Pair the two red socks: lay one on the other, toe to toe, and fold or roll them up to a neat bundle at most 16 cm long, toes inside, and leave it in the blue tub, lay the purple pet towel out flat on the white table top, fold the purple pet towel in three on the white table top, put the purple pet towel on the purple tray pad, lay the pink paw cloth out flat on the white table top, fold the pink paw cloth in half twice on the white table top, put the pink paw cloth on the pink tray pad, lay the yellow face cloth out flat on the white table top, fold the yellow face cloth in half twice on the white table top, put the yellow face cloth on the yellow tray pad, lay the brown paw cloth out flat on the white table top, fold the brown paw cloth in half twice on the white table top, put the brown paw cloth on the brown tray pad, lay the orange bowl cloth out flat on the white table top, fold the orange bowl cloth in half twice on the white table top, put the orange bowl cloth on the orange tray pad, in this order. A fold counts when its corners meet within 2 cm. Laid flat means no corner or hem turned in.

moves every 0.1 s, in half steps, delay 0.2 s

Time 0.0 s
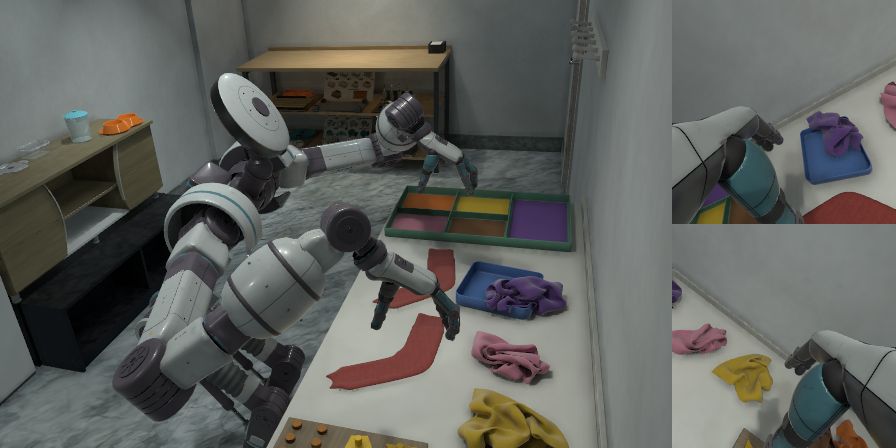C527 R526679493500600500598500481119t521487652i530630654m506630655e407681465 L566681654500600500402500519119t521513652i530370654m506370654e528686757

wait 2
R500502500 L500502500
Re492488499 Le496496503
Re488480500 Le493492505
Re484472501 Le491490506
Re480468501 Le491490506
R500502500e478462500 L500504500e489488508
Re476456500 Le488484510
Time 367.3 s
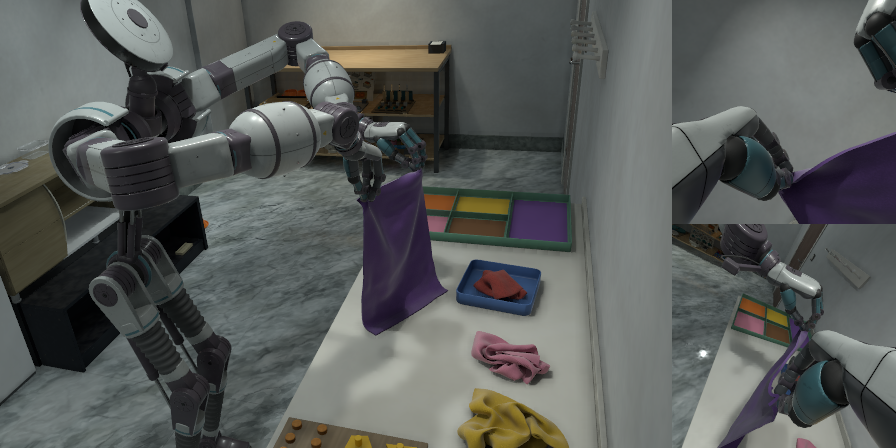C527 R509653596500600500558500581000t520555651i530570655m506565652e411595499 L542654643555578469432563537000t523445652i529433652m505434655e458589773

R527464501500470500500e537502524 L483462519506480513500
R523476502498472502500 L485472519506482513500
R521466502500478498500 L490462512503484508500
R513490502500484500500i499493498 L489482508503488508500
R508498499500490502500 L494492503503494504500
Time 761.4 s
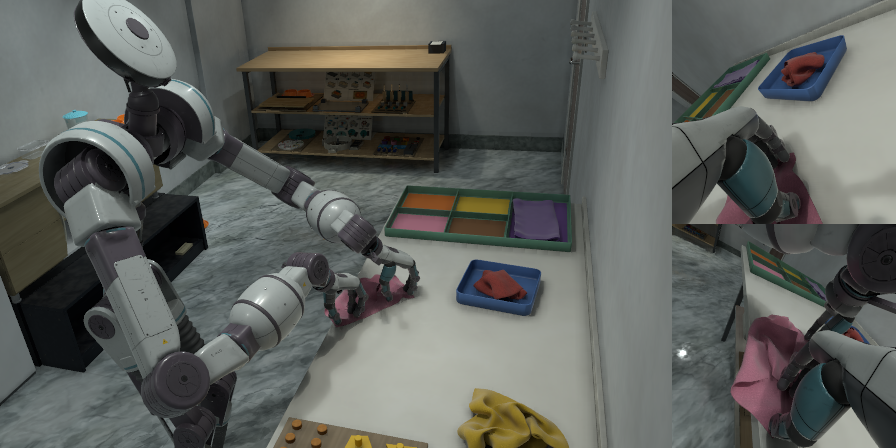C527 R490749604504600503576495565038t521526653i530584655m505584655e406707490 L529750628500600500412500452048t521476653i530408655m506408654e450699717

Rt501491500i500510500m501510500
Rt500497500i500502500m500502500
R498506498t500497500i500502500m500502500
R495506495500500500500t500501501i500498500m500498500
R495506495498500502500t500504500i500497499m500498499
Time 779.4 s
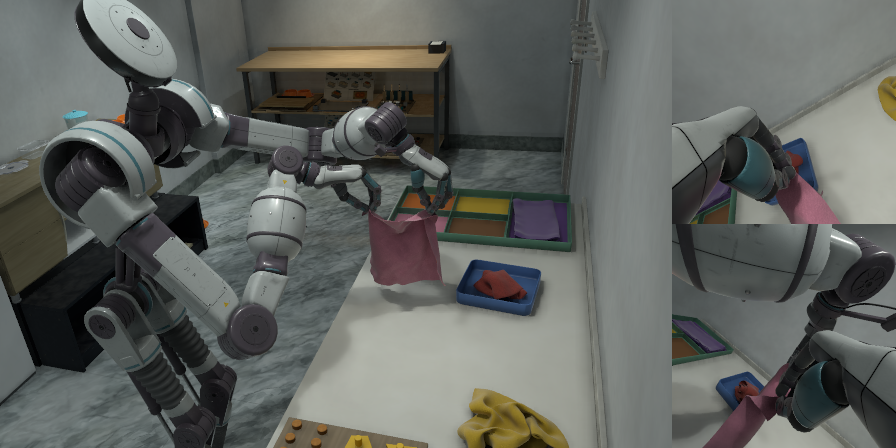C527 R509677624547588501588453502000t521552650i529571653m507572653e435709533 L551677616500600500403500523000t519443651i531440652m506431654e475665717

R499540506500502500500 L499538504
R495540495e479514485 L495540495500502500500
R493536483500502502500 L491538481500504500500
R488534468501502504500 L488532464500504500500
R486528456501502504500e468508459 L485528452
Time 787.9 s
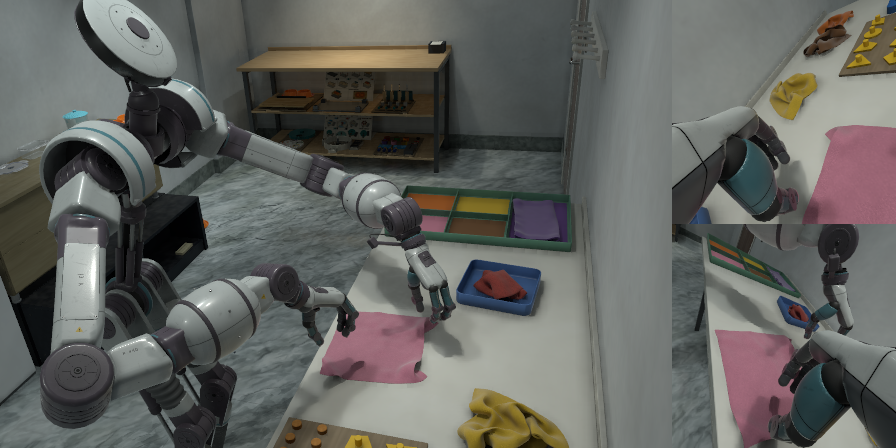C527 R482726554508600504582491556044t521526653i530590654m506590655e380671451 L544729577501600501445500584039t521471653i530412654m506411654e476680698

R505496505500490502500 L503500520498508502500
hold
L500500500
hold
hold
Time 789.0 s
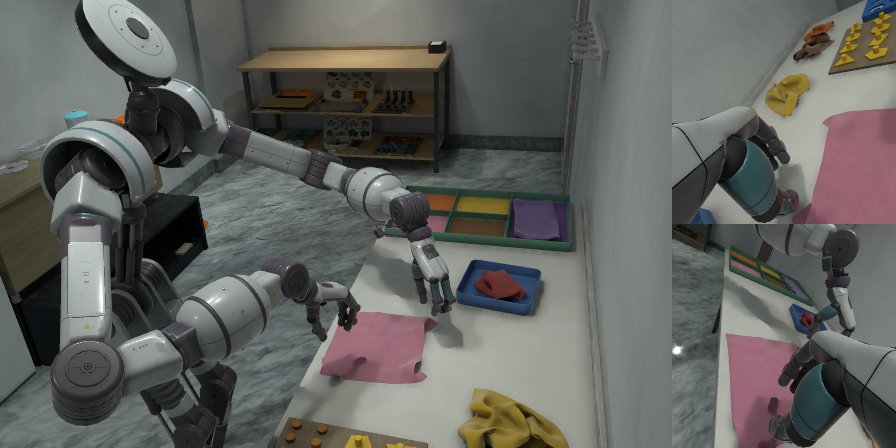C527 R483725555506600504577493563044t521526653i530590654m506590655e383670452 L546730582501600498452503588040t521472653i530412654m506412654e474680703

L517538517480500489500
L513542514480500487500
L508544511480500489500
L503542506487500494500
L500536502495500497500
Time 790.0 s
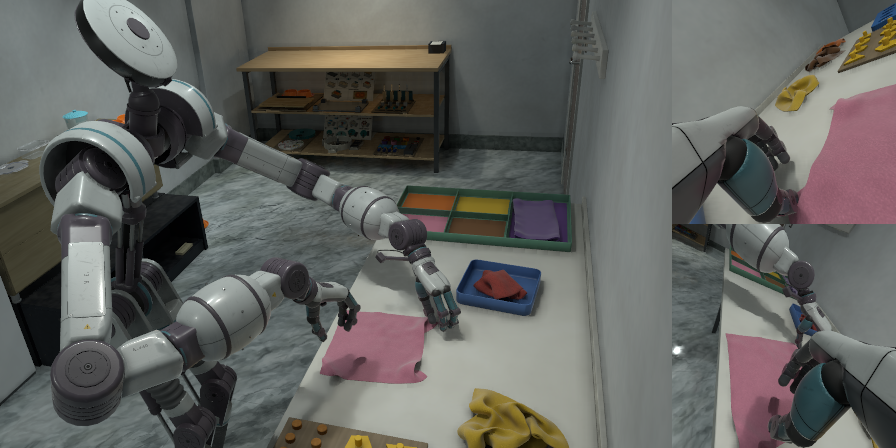C527 R483725555506600504577493563044t521526653i530590654m506590655e383670452 L552748587513596476454527584039t521472653i530412654m506412654e464690710

hold
L502504502
L505504503t500502501
L509504505
L513504506
L516506507
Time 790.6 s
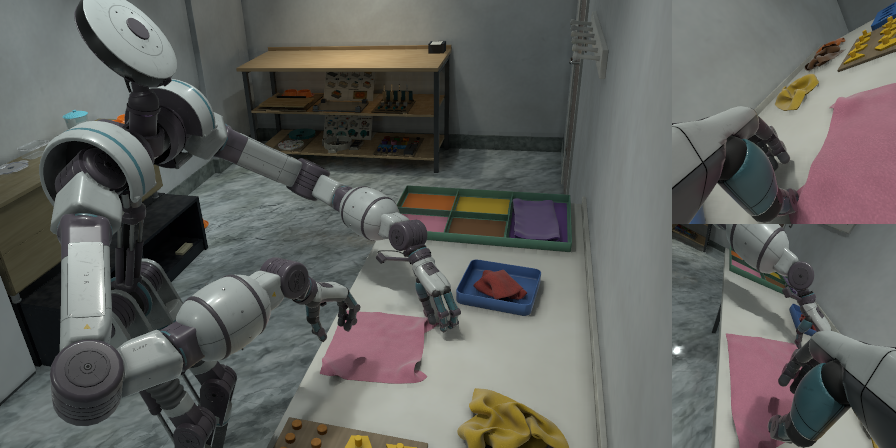C527 R483725555506600504577493563044t521526653i530590654m506590655e383670452 L552748587513596476454527584039t522471653i530412654m506412654e464690709

L516506507t497503500
L516506507
L516506509t496504500
L516506509
L514506508
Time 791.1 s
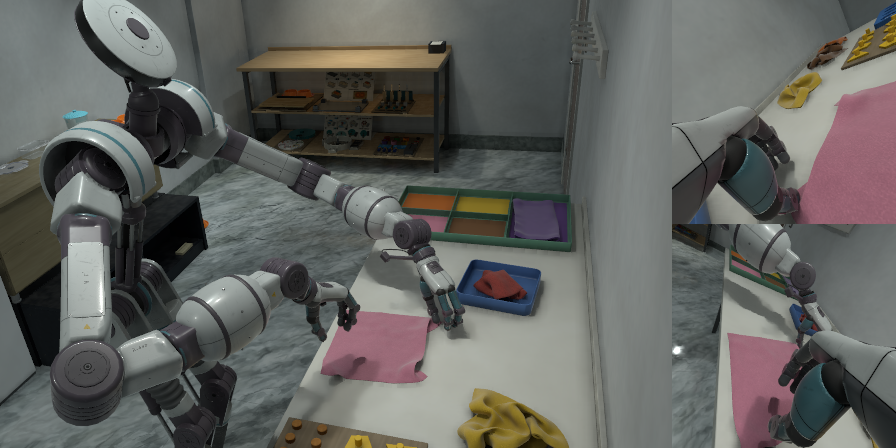C527 R483725555506600504577493563044t521526653i530590654m506590655e383670452 L556748588513596476454527584039t523471653i530412654m506412654e465689709

L514506508t496504500
L514506508
L511506506
L509504505t496504501
hold
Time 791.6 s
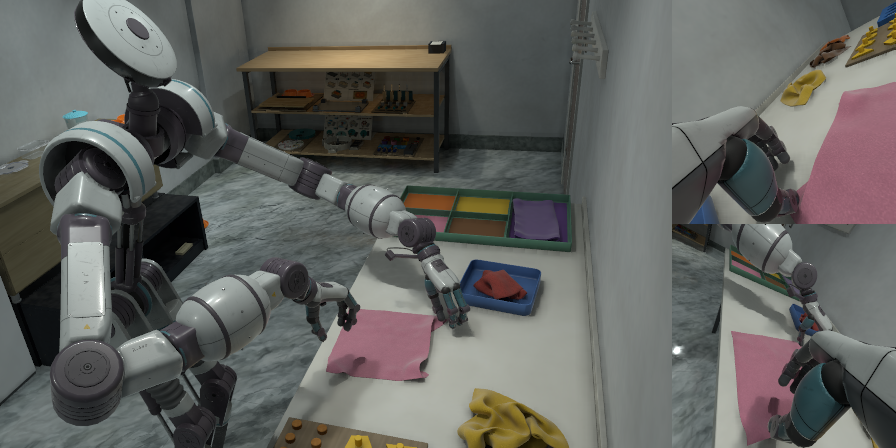C527 R483725555506600504577493563044t521526653i530590654m506590655e383670452 L559748590513596476454527584040t521472653i530412654m506412654e466689708

Lt497504501
R500500500
hold
R502500502
R506502511500494502500e515498503 Lt498503500
R510506523498488502500
R518510533498482502500 Lt499503500
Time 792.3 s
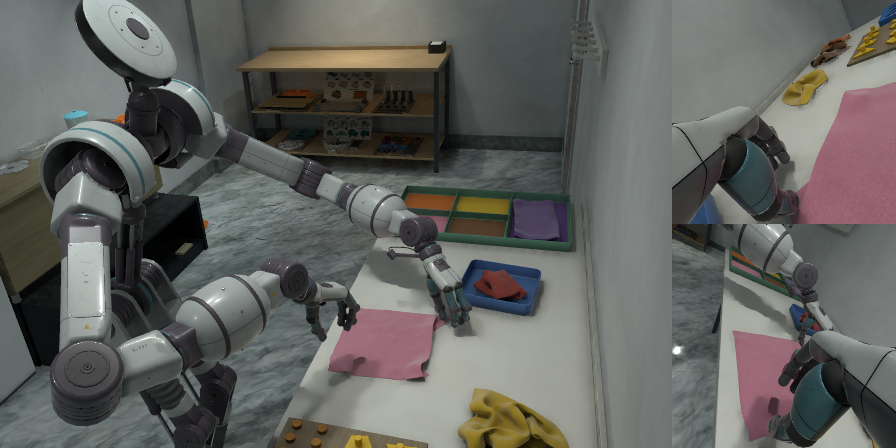C527 R483725555506600504577493563044t521526653i530590654m506590655e384670452 L560748590513596476454527584041t520473654i530412654m506412654e466688708

R522516543498476502500
R523518549496472503500
R523522549496470503500
R524528546496470503500 Lt500502500
R524532543496470503500i500499500
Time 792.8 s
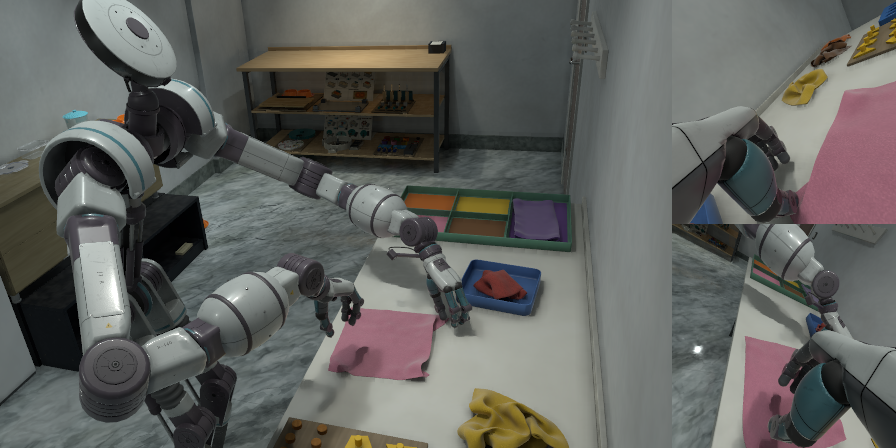C527 R487729566503600503563496578044t521526653i530590654m506590655e398675459 L560748590513596476454527584041t520473653i530412654m506412654e466688708

R521534539496470503500
R520536535498470502500
R522540533498472500500 L500506500
R520544531498476500500
R515550526498480500500e534516531
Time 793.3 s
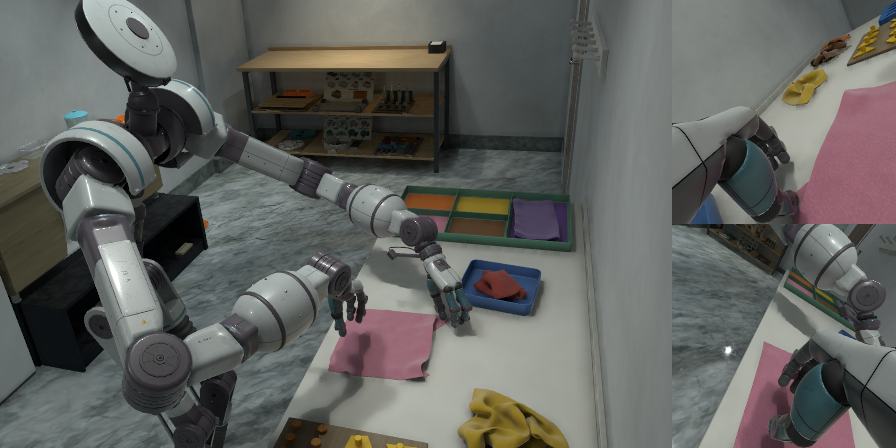C527 R493737576500600501539499592044t521526653i530590654m506590655e411680468 L560748591513596476454527584041t521473653i530412654m506412654e466688708

R513550518498484500500 Lt500501501
R508542509
R503530504
R502516498500500500500
R502506498 Lt500501500
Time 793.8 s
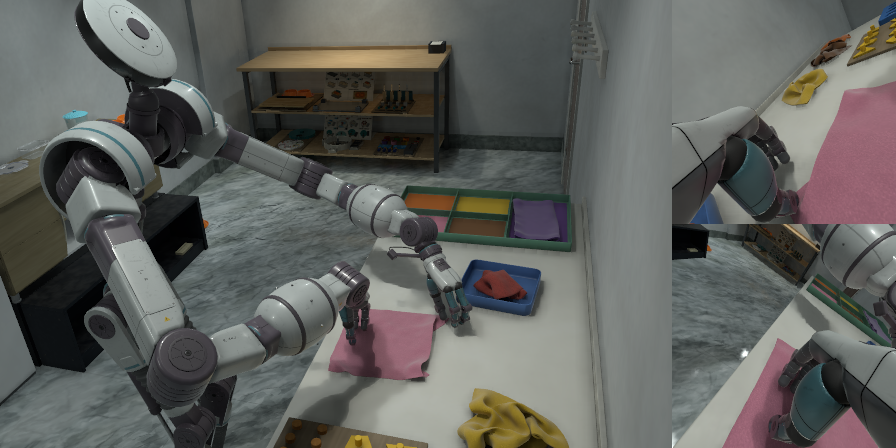C527 R496748581500600499526501597044t521526653i530590654m506590655e417683474 L560748591513596476454527584040t521473653i530412654m506412654e466688708

hold
hold
R498506500
R496506501
R492506499i499501501 Lt501502500
R488506500
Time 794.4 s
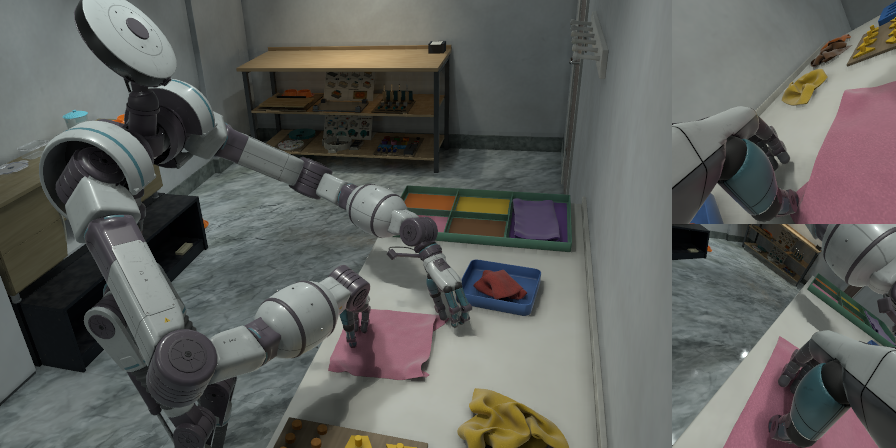C527 R496750581500600500526500597043t521526653i530589654m506590654e416684474 L560748591513596476454527584040t521472653i530412654m506412654e466688708

R484506501
R484506503 Lt501501500
R484506503i501501500
R484506503
R484506503
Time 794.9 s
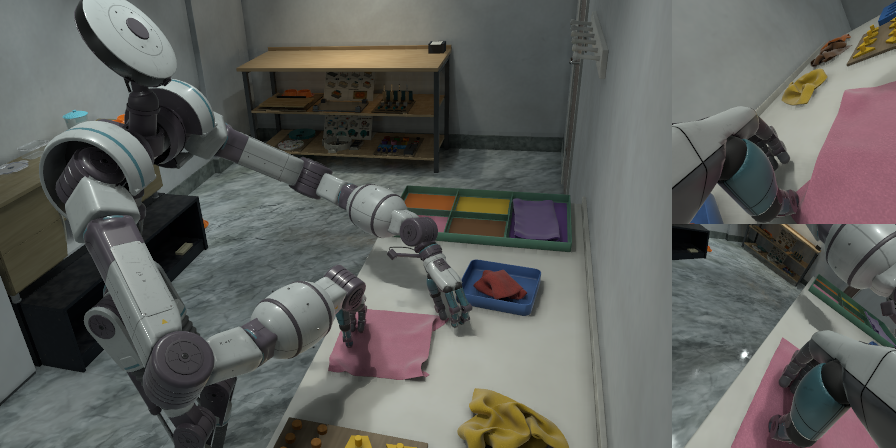C527 R493750582500600500526500597043t521526653i529589655m506590654e414684473 L560748591513596476454527585040t521472653i530412654m506412654e466688708

R486506502
R488506502i501501500
R490506502
Lt501501501
Ri501501500
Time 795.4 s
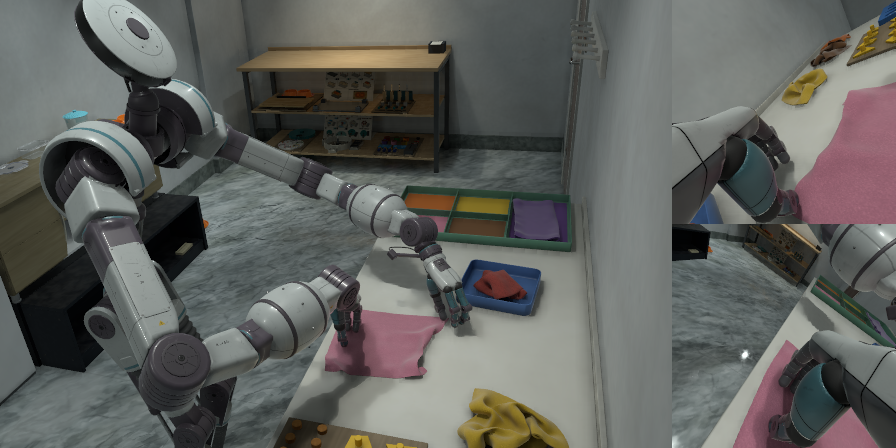C527 R490750583500600500526500597044t521526653i529590654m506590654e413684472 L560748591513596476454527585040t521472653i530412654m506412654e466688708

hold
hold
Ri501501501 L500492500
L500478500
Rt500501500 L502466498500506500500
L499468496504512501500t500499499
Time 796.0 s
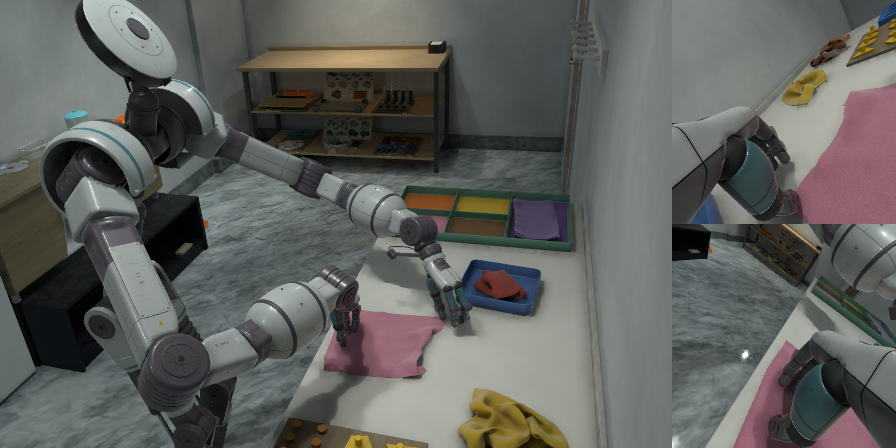C527 R490750583500600500526500597044t521526653i530590655m506590654e413684472 L560746591513596476454527584041t522473654i530412654m506412654e466688708

L492476487506520501500t499499499
R498506498 L484484478509528503500
L476486468511532504500
Ri500502500 L471488460513534504500
L463492454513534502500e529482458
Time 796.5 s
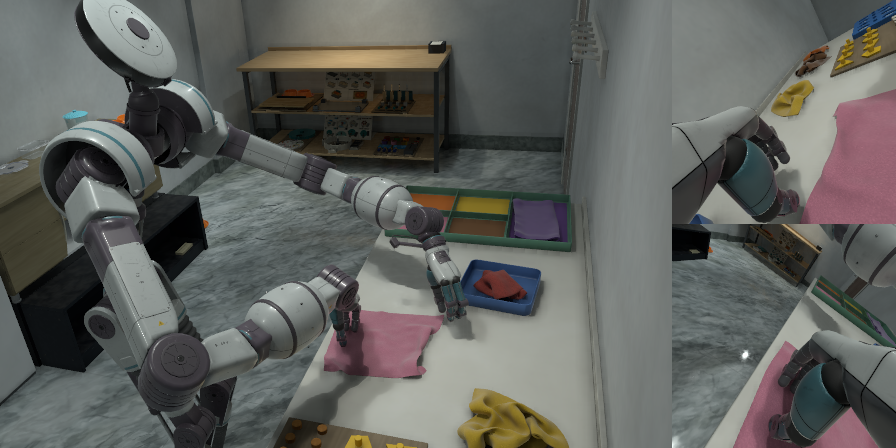C527 R490750583500600500526500597043t521527653i530590655m506590654e413684472 L557739587508598480471521593040t521472653i530412654m506412654e471683704

L461492450511532502500
L458494448511532504500
L456498447511532504500
L455498449511530504500
Ri500501500 L453500451511526502500
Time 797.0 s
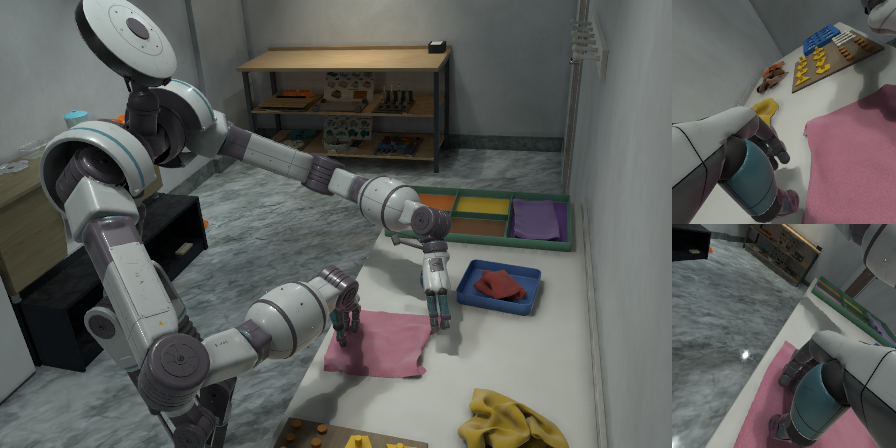C527 R489750583500600500526500597043t521527653i530590655m506590654e413684472 L547738576502599488497512599040t521472653i530412654m506412654e477681695

L451502450508522501500
Rt500499500 L444510447506518501500e510498464
L439514444506516501500
Ri500500501 L439516444506514499500
L444520449506514499500
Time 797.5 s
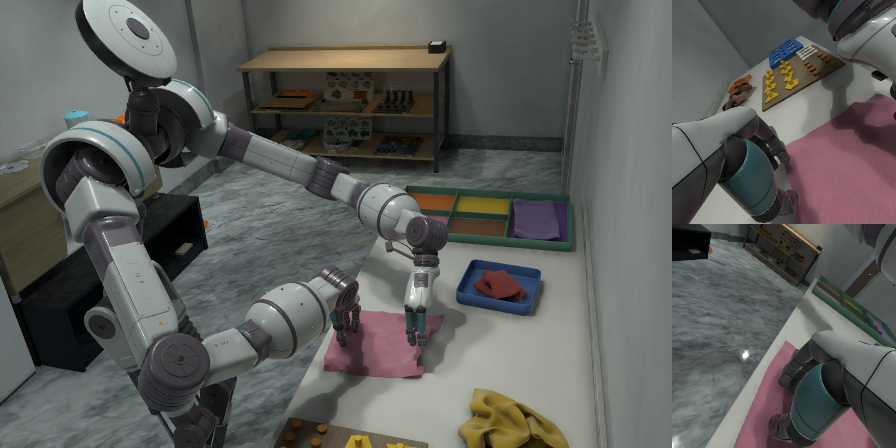C527 R489750583500600499526501597044t521526653i530590654m506590654e413684472 L532739561499600496519504598040t521472653i530412654m506412654e481680682

L452526460506514499500
L469528475504512499500
L484534489502510500500
L495534497
L500534500
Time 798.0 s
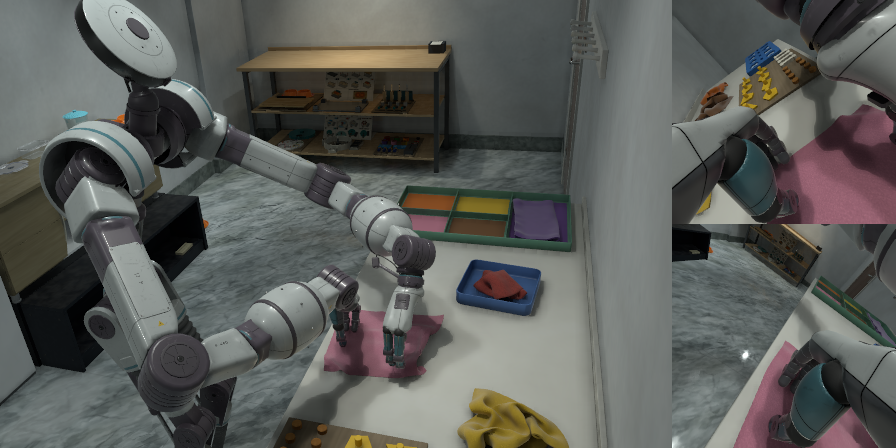C527 R489750583500600500526500597044t521526653i530590655m506590654e413684472 L522746552500600501531499595040t521472653i530412654m506412654e481682674

Ri500501500 L502522500
hold
hold
L500506502502500500500i500498500
R498506500 Li500498501
R496506501 L496506503i500498501
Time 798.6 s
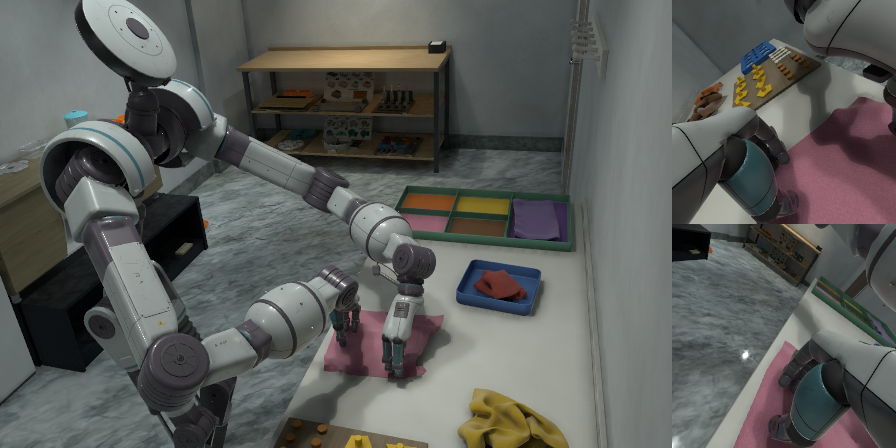C527 R489750583500600500526500597044t521526653i530590655m506590654e413684472 L521750552500600500531500595040t521472653i530413654m506412654e480684672

R492506501i501501500 L490506504i500498501
R488506502 L487506504
R486506502 L485506507i501497501e500498512
R486506502 L483506507
R484506503 L483506507
R484506503t500501500 L481508505
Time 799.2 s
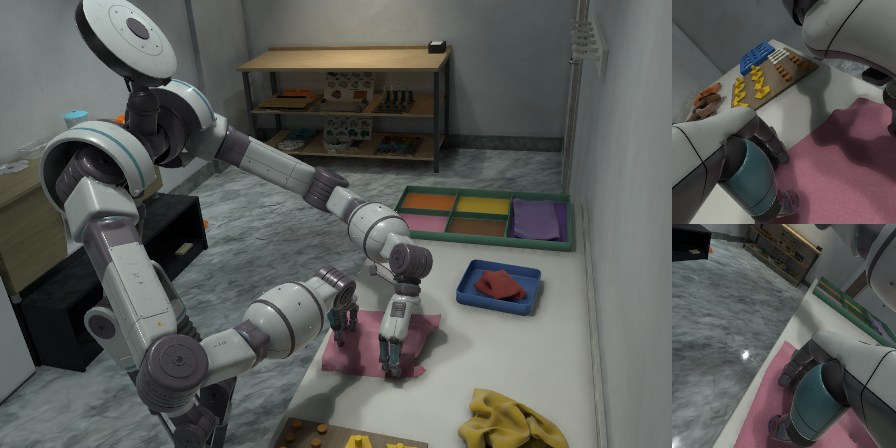C527 R487750583500600500526500597044t521526653i530590655m506590654e412684472 L519750553500600500531500595040t521472653i530412655m506412654e479684675

R484506503 L483506505
R486506502 L483506505
R486506502 L483506505
R484506503 L483508505
R486506502 L485508505
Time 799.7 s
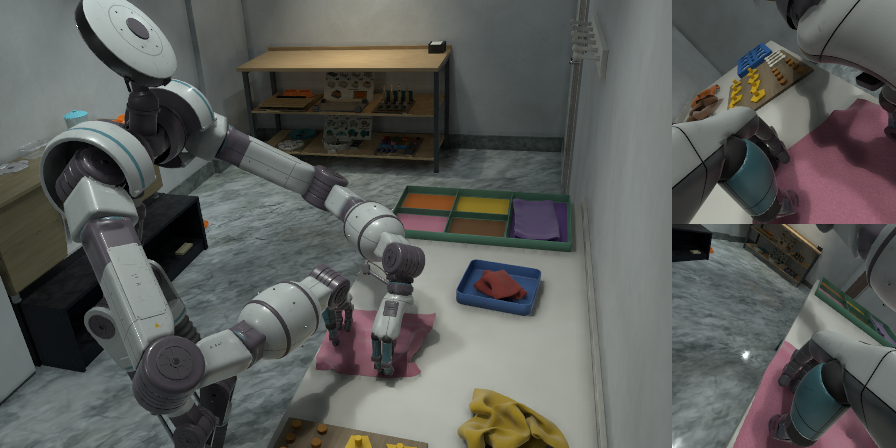C527 R484750584500600500526500597043t521527653i530590655m506590654e410685471 L515750553500600500531500595040t521472653i530411655m506412654e478685677

R490506502m500499500 L489506504i501498500
R494506501 L492506503
Rt501500500
Li500499500
Rt501499500i499500500 L498506500
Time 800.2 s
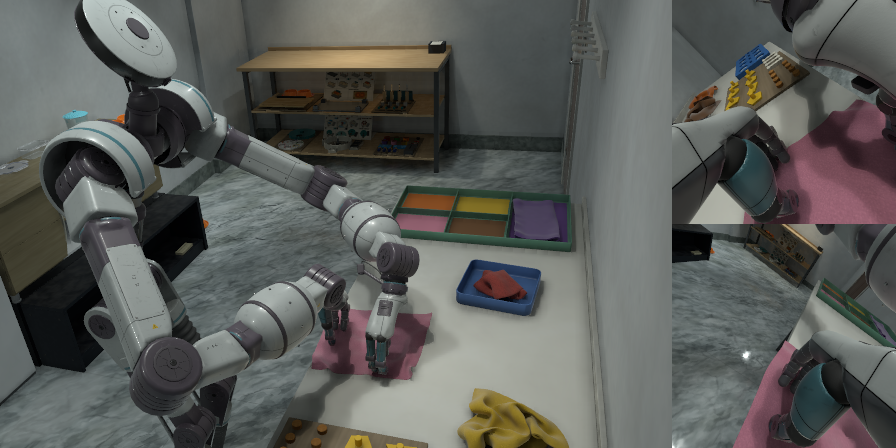C527 R482750585500600500526500597043t521527653i530590654m506589654e409685471 L512750554500600500531500595041t521472653i530411655m506412654e478686679

Rm501500500
Rt500499500 Li499500500
hold
Ri501500500m500501500
Li501500500
R502506498 L504506499
R504506497m499501500 L508506499i501501500
R506506497 L514506498
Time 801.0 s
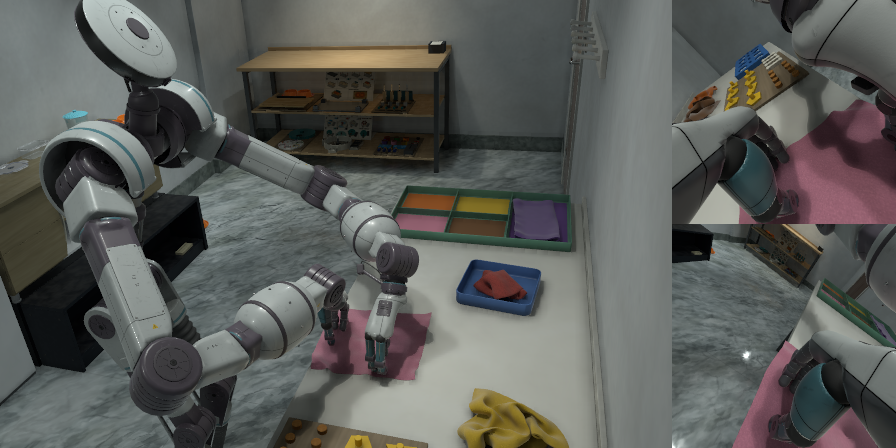C527 R482750585500600499526501597043t522526653i530590654m506590654e409685471 L511750554500600500531500595040t521472653i530411654m506412654e478686679

R510506496 L518506497
R513506496i500500501 L521506494
R513506496 L521506494
R513506496m500500501 L522506496i499500501
R511506496t499500500i499501500 L520506499i499499501
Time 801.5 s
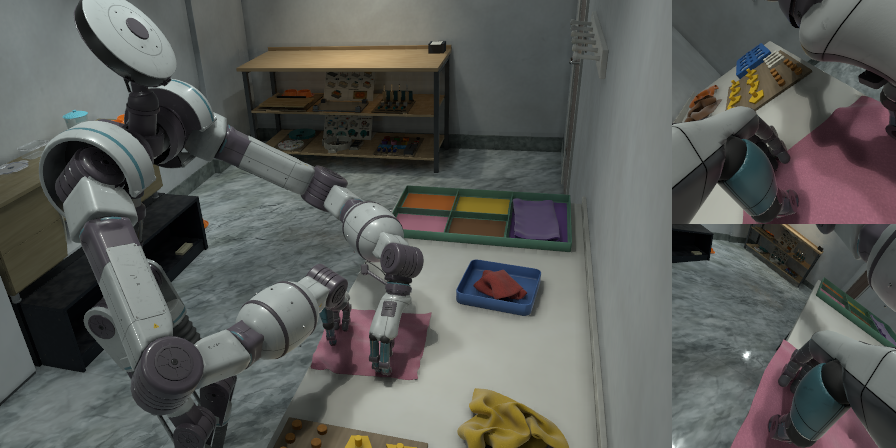C527 R484750584500600500526501597043t522526653i530589655m506590654e410685471 L515750553500600500532500595040t521472653i531412654m506412654e479685676

R511506496i499502500m500499500 L520506497
R511506496 L518508497
R510506496 L516508497
R508506497 L512508498
Rm500501500 L508508501i499498500
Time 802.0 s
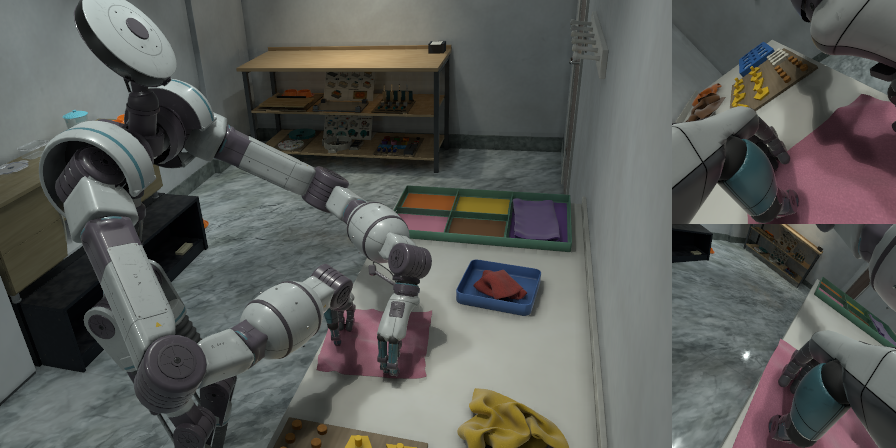C527 R486750584500600500526500597043t521526653i530589655m506589654e411685472 L519750552500600500532500595040t521472653i530413655m506412654e479685673

hold
hold
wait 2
Rm501500500 L502494502i500498500m500499500
L502480502t500501500i500497500e509484506
L504468499500498500500
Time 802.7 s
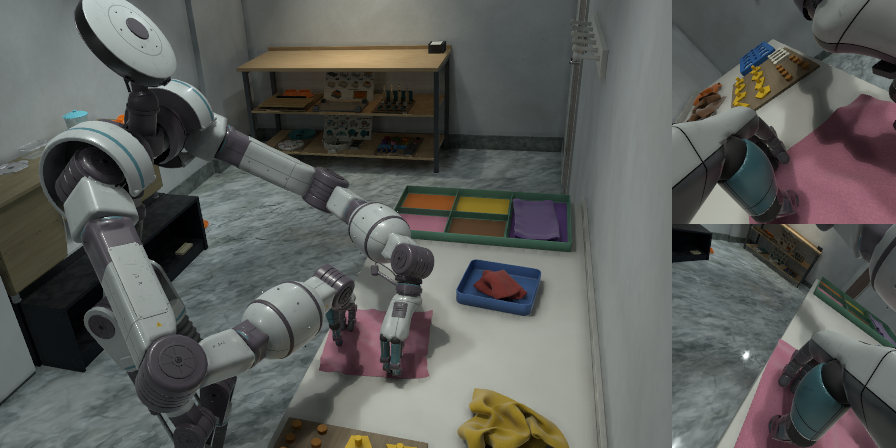C527 R487750584500600500526500597044t521526653i530590655m506590654e412685472 L520749552500600501532500595040t521472653i529411655m506412654e479684673

R500506498 L504462501500496500500i501500500
Rm499500500 L504468510500492500500
L511470516500490500500t500501500m500499500
L517474527500488500500
L525476538500488500500
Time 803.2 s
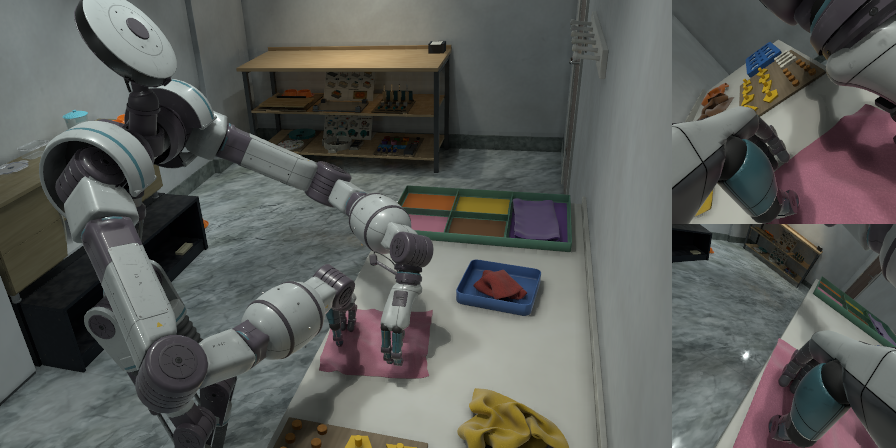C527 R487750583500600500526500597044t521526653i530590655m506590654e412685472 L521741553500600501528499596042t521473653i530410655m506411654e481681676

L531482549500488502500
L536486557500488502500
Ri501501500 L539490562498488500500e496486549
L540492564498488500500
L532496555500492500500
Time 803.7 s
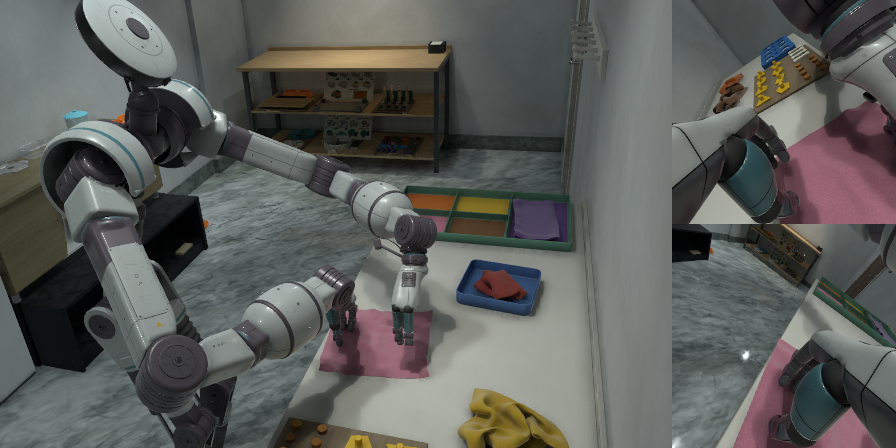C527 R487750583500600500526500597044t521526653i530590655m506590654e412685472 L530736567500600500516500599043t521474653i530410655m506410654e481678688

L523502541500494500500
L514502522
hold
L502500500
Ri500501501
